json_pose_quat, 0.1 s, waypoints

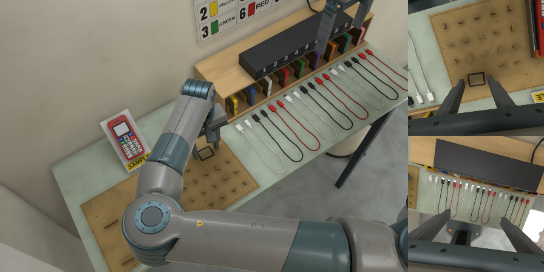R 514 -94 276, 0 0 -100, 0 -100 0, 128. L 589 303 23, 0 0 -100, 18 98 0, 58. Base. Camera 155 559 904, 46 -27 -85, -60 -80 -7
{"right": {"position": [0.514, -0.094, 0.276], "rotation": [0.001, 1.000, 0.000, -0.001], "gripper": 0.128}, "left": {"position": [0.589, 0.303, 0.023], "rotation": [0.001, -0.089, -0.996, 0.000], "gripper": 0.058}, "base": [0.000, 0.000, 0.000]}

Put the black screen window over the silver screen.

{"right": {"position": [0.514, -0.093, 0.276], "rotation": [0.000, 1.000, 0.000, 0.000]}, "left": {"position": [0.589, 0.304, 0.018], "rotation": [-0.001, -0.085, -0.996, 0.001]}}
